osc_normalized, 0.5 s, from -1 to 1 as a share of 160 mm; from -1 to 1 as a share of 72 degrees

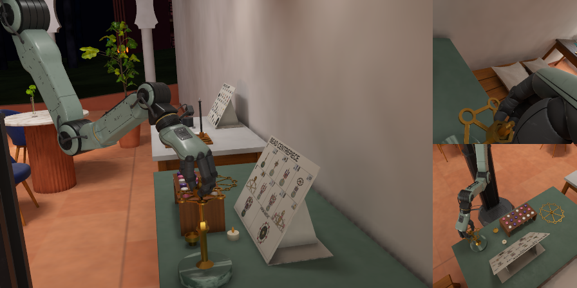R 527 -433 246, 7 1 -100, 47 -88 2, 27, tips 20 31 149, 32 77 150, 8 77 149, -13 51 67. Camera 400 -1418 594, 17 96 -23, 98 -19 -5

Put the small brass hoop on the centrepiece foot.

[0.001, 0.005, -0.097, 0.000, 0.000, 0.000, 0.79, 0.000, 0.000, 0.000, 0.000, 0.000, 0.000, 0.001, -0.007, -0.004, 0.000, 0.000, 0.000]
